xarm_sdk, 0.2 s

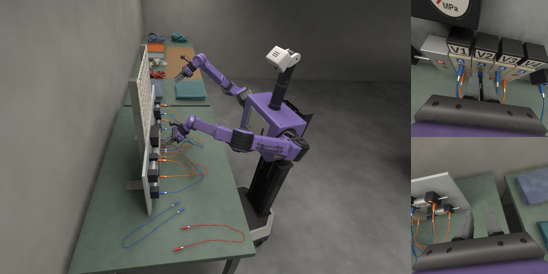R 442 -592 303, 72 -15 -67, -20 -98 0, 28. L 620 -130 140, 72 -14 -68, -20 -98 0, 11. Base. Camera 771 780 954, -31 -71 -64, -94 33 8
right.set_servo_cartesian([442.1, -592.0, 303.1, -179.8, -47.7, -11.9])
right.set_gripper_position(258)
left.set_servo_cartesian([620.5, -130.5, 139.9, -179.6, -47.5, -11.8])
left.set_gripper_position(95)
base.move(0.0, 0.0, 0.0)

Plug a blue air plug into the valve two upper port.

right.set_servo_cartesian([442.3, -591.9, 303.1, -179.8, -47.7, -11.9])
left.set_servo_cartesian([634.6, -132.8, 140.8, -179.9, -47.9, -11.6])
left.set_gripper_position(4)
